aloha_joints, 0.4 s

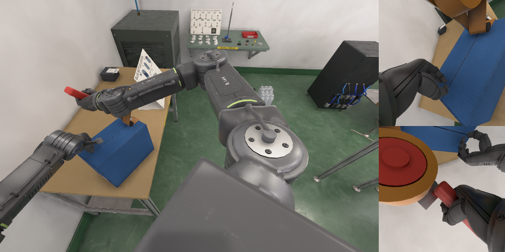R joints 83 53 -98 107 3 -45 -37, 662 -229 441, 93 -35 13, 35 69 -64, 0, tips 1 41 93, 17 31 74, 5 28 66, -7 23 67, -17 29 73. L joints 71 2 -90 64 42 -54 52, 607 -107 259, 4 0 -100, -91 41 -4, 8, tips 14 -31 101, 17 -47 102, 4 -56 104, -10 -55 102, -24 -56 92. Torso joints 866. Base. Head -55 50. Camera 98 -65 792, 37 -53 -77, -82 -57 0
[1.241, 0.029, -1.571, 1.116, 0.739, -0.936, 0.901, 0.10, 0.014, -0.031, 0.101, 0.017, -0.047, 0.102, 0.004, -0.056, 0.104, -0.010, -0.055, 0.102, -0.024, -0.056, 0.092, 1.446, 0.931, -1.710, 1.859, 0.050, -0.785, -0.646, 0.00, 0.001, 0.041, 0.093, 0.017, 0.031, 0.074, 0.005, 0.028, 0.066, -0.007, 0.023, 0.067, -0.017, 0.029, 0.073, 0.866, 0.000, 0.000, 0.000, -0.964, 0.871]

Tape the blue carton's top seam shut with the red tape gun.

[1.133, 0.010, -1.733, 1.440, -0.107, -1.197, 1.456, 0.14, 0.012, -0.027, 0.104, 0.018, -0.049, 0.106, 0.004, -0.051, 0.105, -0.010, -0.048, 0.102, -0.023, -0.050, 0.092, 1.429, 0.934, -1.698, 1.856, 0.028, -0.774, -0.612, 0.00, 0.007, 0.065, 0.079, 0.015, 0.025, 0.068, 0.004, 0.025, 0.063, -0.006, 0.021, 0.063, -0.013, 0.024, 0.067, 0.865, 0.000, 0.000, 0.000, -0.963, 0.871]
